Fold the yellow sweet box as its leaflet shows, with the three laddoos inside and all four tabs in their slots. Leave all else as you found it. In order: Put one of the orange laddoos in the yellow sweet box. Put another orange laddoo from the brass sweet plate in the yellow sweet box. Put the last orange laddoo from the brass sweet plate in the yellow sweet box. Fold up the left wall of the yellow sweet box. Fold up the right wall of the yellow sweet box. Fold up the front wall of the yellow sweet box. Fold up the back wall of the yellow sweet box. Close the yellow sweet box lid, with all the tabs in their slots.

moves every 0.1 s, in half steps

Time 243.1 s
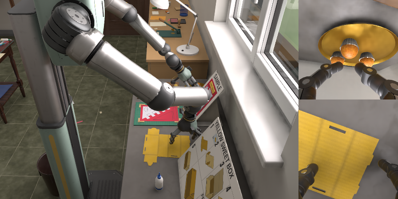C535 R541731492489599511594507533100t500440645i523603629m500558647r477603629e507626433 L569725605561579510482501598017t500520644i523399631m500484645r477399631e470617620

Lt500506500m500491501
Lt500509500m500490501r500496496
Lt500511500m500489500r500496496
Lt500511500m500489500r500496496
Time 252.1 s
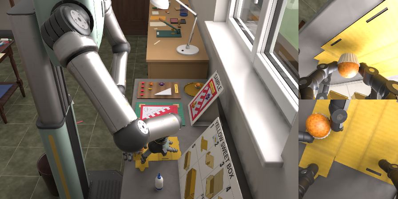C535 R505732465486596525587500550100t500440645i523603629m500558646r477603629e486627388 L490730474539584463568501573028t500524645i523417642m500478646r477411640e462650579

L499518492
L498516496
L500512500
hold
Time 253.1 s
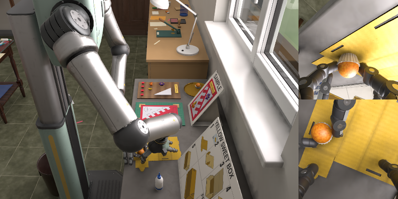C535 R505732466486596525587500550100t500440645i523603629m500558646r477603629e486627389 L490734473540583463567501574028t500524645i523417642m500478646r477411640e461651577

L497500503
hold
hold
Lt500496499m500507498
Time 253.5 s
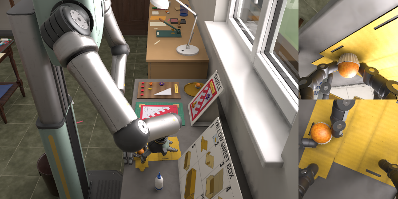C535 R505732466486596525587500550100t500440645i523603629m500558646r477603629e486627389 L490734473540583463567501574028t500524645i523417642m500478646r477411640e461651577

Lt500499500m500502500r500499500
Lt500501500m500499500
hold
Lt500501500m500499500
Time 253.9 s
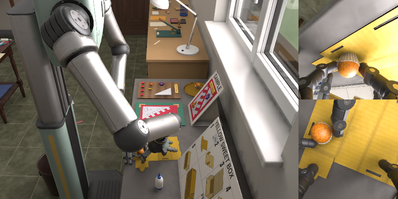C535 R505732466486596525587500550100t500440645i523603629m500558646r477603629e486627389 L490734473540583463567501574031t500525645i523417642m500476647r477411640e461651577

Lt500501500r500502501
Lt500503500m500497500r500502502
Lt500507500i500495497m500494500r500497498
Lt500508500i500487492m500492500r500490493
Li500486491
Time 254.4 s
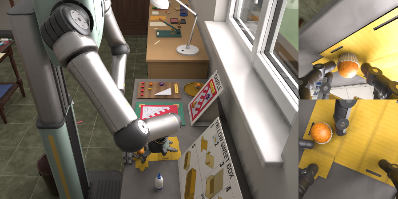C535 R505732466486596525587500550100t500440645i523603629m500558646r477603629e486627389 L490734473540584463567501574043t500531645i523409638m500470647r477406637e461651577

Li500487490r500491493
Li500491493r500494495
L499496502r500495496
L495486503
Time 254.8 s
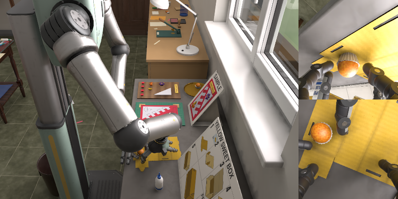C535 R505732466486596525587500550100t500440645i523603629m500558646r477603629e486627389 L490734473540584463567501574048t500533645i523397629m500468647r477399631e461651577

L491472505502500501500
L489460507505500504500r500498498
L491458511506500508500t500501500m500499500
L492458516511498512500
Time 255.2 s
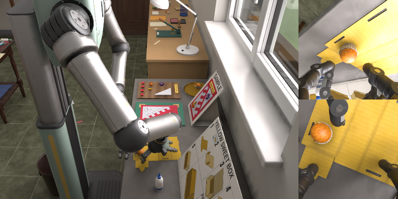C535 R505732466486596525587500550100t500440645i523603629m500558646r477603629e486627389 L488726475537587466567501574048t500534645i523397629m500468647r477399631e461650580

L494462529513496513500
L499478551505494504500
L501494571497494495500t500501500
R499498502 L506500583494492492500
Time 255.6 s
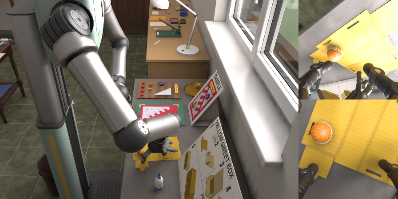C535 R505732466486596525587500550100t500440645i523603629m500558646r477603629e486627389 L488722487537588469564500577049t500534645i523397629m500467647r477399631e460647588

L508500587494492492500
L507504592495494493500
L507504595495494493500t500501500m500499500
L510504597494492492500e485450571
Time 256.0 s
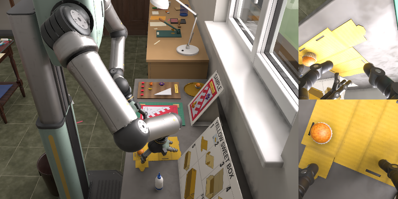C535 R505732466486596525587500550100t500440645i523603629m500558646r477603629e486627389 L490722507542585468560501580050t500535645i523398629m500467647r477399631e457639604

L513504602494492492500e485446568
L519500602495492491500e481446563
L522498605496490492500e480446559
L525498601497486495500e483446551
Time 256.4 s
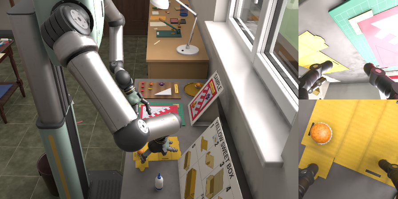C535 R505732466486596525587500550100t500440645i523603629m500558646r477603629e486627389 L495723530549581468554500584051t500535645i523398629m500467647r477399631e453627618

L530498604498482499500e488446545
L537496602500482500500e494448539
L545498603500482500500
L546498598500482500500
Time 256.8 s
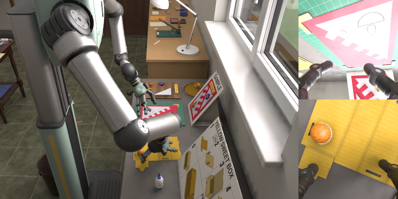C535 R505732466486596525587500550100t500440645i523603629m500558646r477603629e486627389 L504722552553581475542501591051t500535645i523398629m500466647r477399631e451616627

R498498499 L547496594501484498500
L551496592501484498500
L556496589500482500500
L559498586500484500500
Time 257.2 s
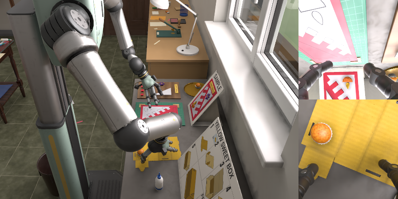C535 R505732466486596525587500550100t500440645i523603629m500558646r477603629e486627389 L516722572557580482530501595051t500535645i523398629m500466647r477399631e450608631

L563498587500486500500
L565500581500488500500
L571502580500488500500
L572502579502488501500
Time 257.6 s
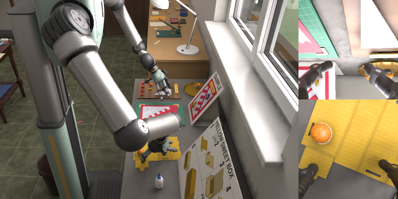C535 R505732466486596525587500550100t500440645i523603629m500558646r477603629e486627389 L531722591558580487521501598051t500535645i523398629m500466647r477399631e452605632

L572500576502488501500e529500493
L575498573500488500500e532506490
L582496571500488500500e534508487
L584494565501488498500
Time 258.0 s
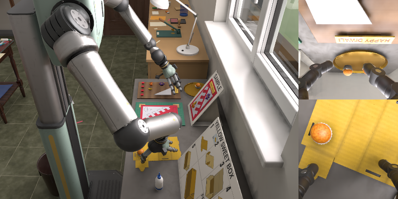C535 R505732466486596525587500550100t500440645i523603629m500558646r477603629e486627389 L548723607559580492512501599051t500535645i523398629m500466647r477399631e459605631

L583494557500492497500
L575496547500496497500
L572494539501496496500
L568494531
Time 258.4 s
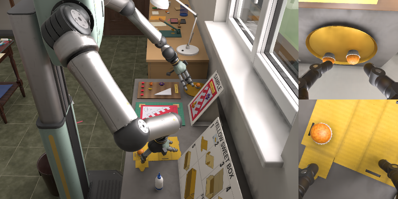C535 R505732466486596525587500550100t500440645i523603629m500558646r477603629e486627389 L565722617561579494508501600051t500535645i523398629m500466647r477399631e467609626

L554494522501498498500
L534492513
hold
hold
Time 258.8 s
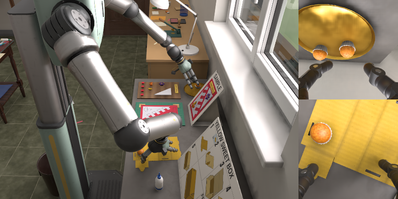C535 R505732466486596525587500550100t500440645i523603629m500558646r477603629e486627389 L572721620561579495508501600051t500535645i523398629m500466647r477399631e472611622

hold
hold
hold
L498498496
hold
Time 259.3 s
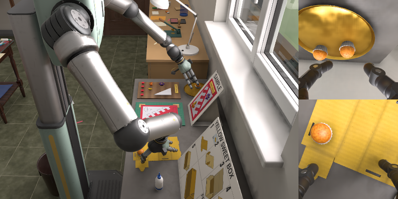C535 R505732466486596525587500550100t500440645i523603629m500558646r477603629e486627389 L572722620561579495508501600051t500535645i523398629m500466647r477399631e472611622

hold
hold
L508510496
L515522494
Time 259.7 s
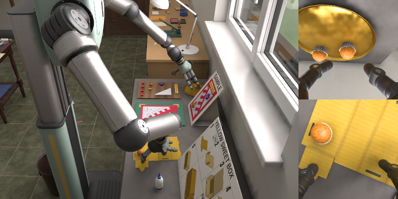C535 R505732466486596525587500550100t500440645i523603629m500558646r477603629e486627389 L572722620561579495508501600051t500535645i523398629m500466647r477399631e473612621

L518528494
L517528499
L515526497
L513524497
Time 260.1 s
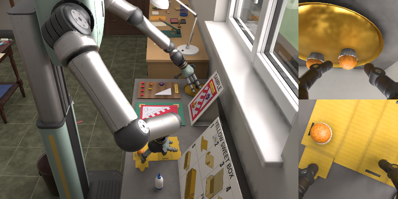C535 R505732466486596525587500550100t500440645i523603629m500558646r477603629e486627389 L577730619561579495508501600051t500535645i523398629m500466647r477399631e478618614

L508520496
L505516497
hold
L498500499
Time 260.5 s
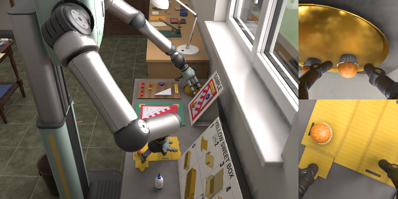C535 R505732466486596525587500550100t500440645i523603629m500558646r477603629e486627389 L578733619561579495508501600051t500535645i523398629m500466647r477399631e481622609

hold
Lt500498500m500502500r500498498
Lt500495500m500506500
Lt500491500m500509500
Lt500489500m500511500
Lt500497500m500502500
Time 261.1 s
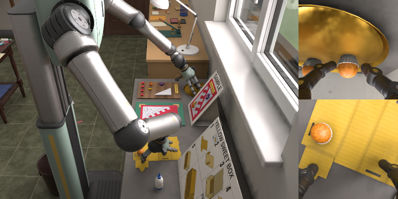C535 R505732466486596525587500550100t500440645i523603629m500558646r477603629e486627389 L578733619561579495508501600037t500529645i523398629m500474647r477400631e481622609

Lt500495499i500502501m500507498r500499499
Lt500494498i500505504m500509497r500503502
Li500506505r500505504
Li500506505r500505504
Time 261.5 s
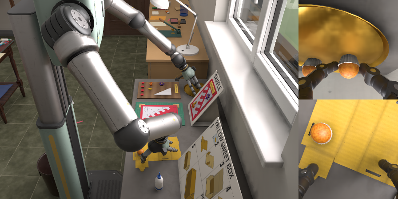C535 R505732466486596525587500550100t500440645i523603629m500558646r477603629e486627389 L578733619561579495508501600031t500526645i523400632m500477646r477405636e481622609

Li500506505r500503502
L500496500i500506505
L500490500i500506505
L500484497
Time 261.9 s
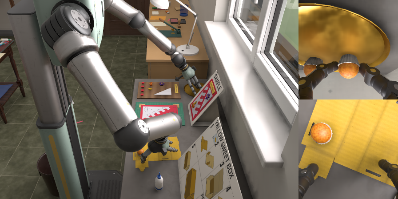C535 R505732466486596525587500550100t500440645i523603629m500558646r477603629e486627389 L578732619561579495508501600031t500526644i523404635m500477646r477411640e481621609

L498476499
L496470499i500502502r500497498
L488466498
L486468498
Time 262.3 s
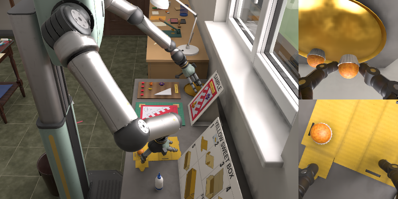C535 R505732466486596525587500550100t500440645i523603629m500558646r477603629e486627389 L578727618562579495508501600031t500526644i523409638m500477646r477411640e478617615

L488478498i500501501
hold
hold
hold
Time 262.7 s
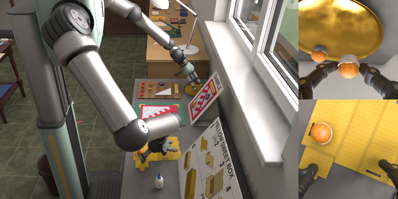C535 R505732466486596525587500550100t500440645i523603629m500558646r477603629e486627389 L576725618561579495508501600031t500526644i523409639m500477646r477410640e476615618

L477492494
L452488486e471478531
L436488483500502503500
L433488478
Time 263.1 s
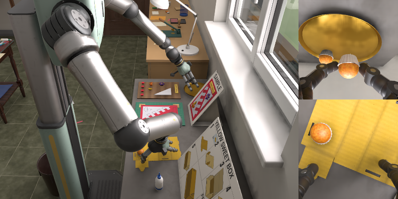C535 R505732466486596525587500550100t500440645i523603629m500558646r477603629e486627389 L568723616561579495508500600031t500526644i523410639m500477646r477410640e471611623

L426490470500502503500
L421492460500504503500
L415494452499506502500
L414496447500508500500
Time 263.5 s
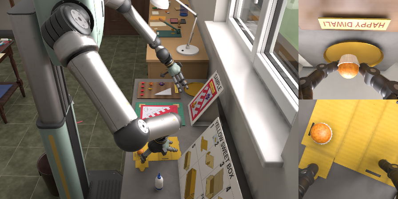C535 R505732466486596525587500550100t500440645i523603629m500558646r477603629e486627389 L551722608559580493511501599031t500526644i523410639m500477646r477410640e461606630

L415498439500510500500
L419498435500512500500
L420500428500512500500
L426498423500512500500
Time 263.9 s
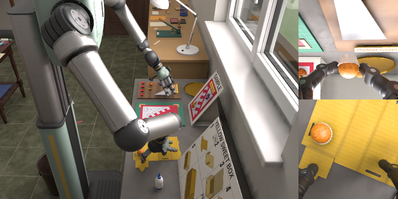C535 R505732466486596525587500550100t500440645i523603629m500558646r477603629e486627389 L534722595558581489518500598031t500526644i523410639m500477646r477410640e454604632

L427500418500512500500
L431500421500512500500
L435498419500512500500e497512495
L439496417498512499500e501516493
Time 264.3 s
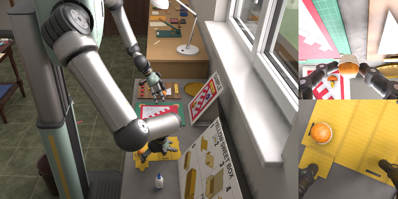C535 R505732466486596525587500550100t500440645i523603629m500558646r477603629e486627389 L519722577556581484527500596031t500526644i523410639m500477646r477410640e451606632

L444496417498514499500
L443498413500516500500
L445498410500518500500
L448500407500518500500
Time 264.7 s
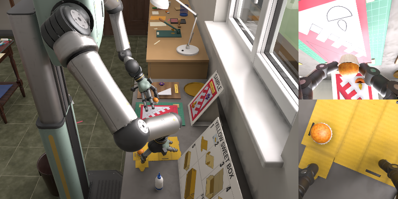C535 R505732466486596525587500550100t500440645i523603629m500558646r477603629e486627389 L508721561555581478536501593031t500526644i523410639m500477646r477410640e450611630

L454500409500516500500
L453502406500516500500
L459502406500516500500
L465502405500516500500e514548462
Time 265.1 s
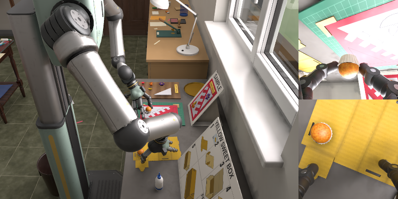C535 R505732466486596525587500550100t500440645i523603629m500558646r477603629e486627389 L498722541551581471548501588031t500526644i523410639m500477646r477410640e451621623

L473502402500520500500e522546458
L482504404502522501500e526542457
L486504408503524503500e530538455
L485504409505524504500
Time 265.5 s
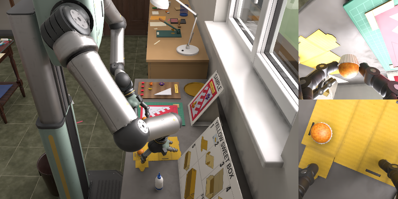C535 R505732466486596525587500550100t500440645i523603629m500558646r477603629e486627389 L493723517545582464563500578031t500526644i523410639m500477646r477410640e456631614

L487506413505524504500
L493508415503524505500
L495510422503522505500
L495510428505522504500
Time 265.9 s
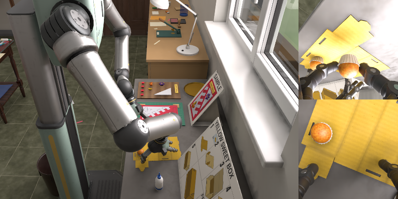C535 R505732466486596525587500550100t500440645i523603629m500558646r477603629e486627389 L491725498536584459575500566031t500526644i523410639m500477646r477410640e463638603

L497514435505522504500
L496518439502522504500
L497522453496516499500
L499526470491508495500
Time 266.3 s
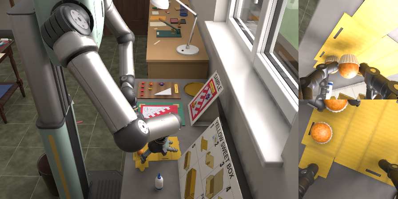C535 R505732466486596525587500550100t500440645i523603629m500558646r477603629e486627389 L490729485528585455584500554031t500526644i523410639m500477646r477410640e467642593

L497526485490504494500
L497520495493502496500
L496510502497500497500
L499502502
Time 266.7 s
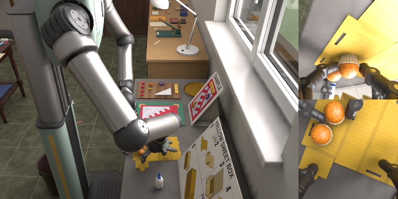C535 R505732466486596525587500550100t500440645i523603629m500558646r477603629e486627389 L490734483530582451585500552030t500526644i523410639m500478646r477410640e466644591

hold
hold
hold
hold
L499500502
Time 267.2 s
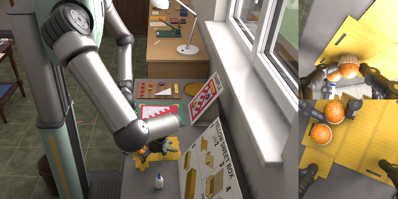C535 R505732466486596525587500550100t500440645i523603629m500558646r477603629e486627389 L490734483530582451585500553030t500526644i523410639m500478646r477410640e466644591

L497502503
hold
L499500502
hold
hold
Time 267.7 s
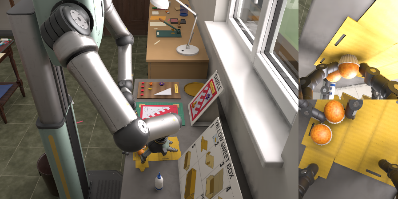C535 R505732466486596525587500550100t500440645i523603629m500558646r477603629e486627389 L490734483530582451585500553030t500526644i523410639m500477646r477410640e466644591

Lt500497500m500504500r500499499
Lt500501500m500501500r500499500
Lm500499500
Lt500501500r500499499
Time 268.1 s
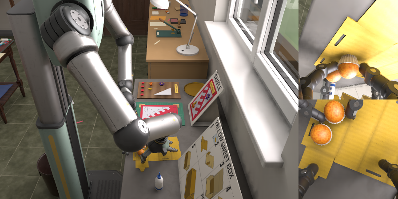C535 R505732466486596525587500550100t500440645i523603629m500558646r477603629e486627389 L490734484530582451585500553032t500526645i523410639m500476646r477411640e466644591

Lt500501500m500499500
Lt500502500m500499500r500501501
Lt500505500i500499499m500495500r500501501
Lt500506500i500494495m500493500r500493495
Li500491493
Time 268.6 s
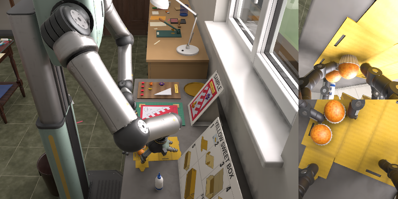C535 R505732466486596525587500550100t500440645i523603629m500558646r477603629e486627389 L490734484530582451585500553040t500530645i523409638m500472646r477410639e466644591

Li500491493r500494496
Li500493494m500498500r500496496
Li500495496r500495496
L497492503r500493494e509494505
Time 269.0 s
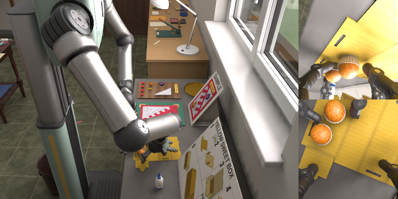C535 R505732466486596525587500550100t500440645i523603629m500558646r477603629e486627389 L490734484530582451585500553047t500533645i523399631m500468646r477403634e466644591

L494480508t500501500
L491470511503500503500
L491462511508500506500r500498498
L494460513512498507500t500502500m500499500
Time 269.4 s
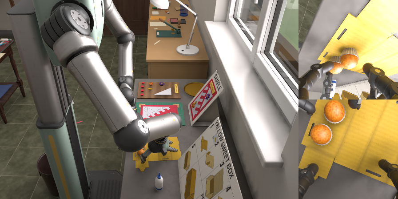C535 R505732466486596525587500550100t500440645i523603629m500558646r477603629e486627389 L489728485528583453585501553047t500533645i523397629m500468646r477399631e468641594

L496460517516496508500
L497468534512490507500t500501500
L501486561502482501500
L503498581494480495500t500501500m500499500
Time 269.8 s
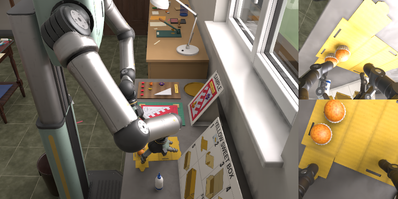C535 R505732466485596525587500550100t500440645i523603629m500558646r477603629e486627389 L489722493528588461581501559049t500534645i523397629m500468646r477399631e466638600

L506500589492480491500
L508498590492480491500
L510500594492480494500
L514502598492480494500m500499500e469454555
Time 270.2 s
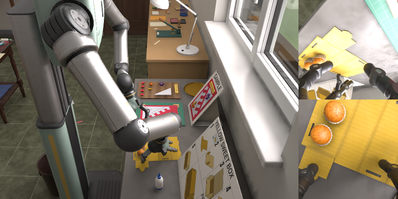C535 R505732466486596525587500550100t500440645i523603629m500558646r477603629e486627389 L491722513538584461571500570050t500535645i523397629m500467646r477399631e459630614

L517502601494478492500e473454551
L524502606495478493500e474452546
L529500605498482496500e480450543
L536500603498482499500e486450538
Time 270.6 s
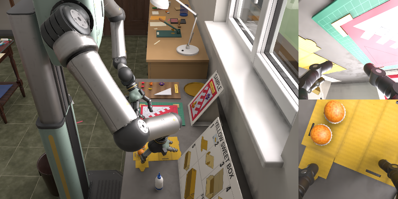C535 R505732466486596525587500550100t500440645i523603629m500558646r477603629e486627389 L497722536547581464560501580051t500535645i523398629m500466646r477399631e453620624

L541498600500482500500e493452533
L547496599500484500500
L550494596500484500500
L551496595500484500500
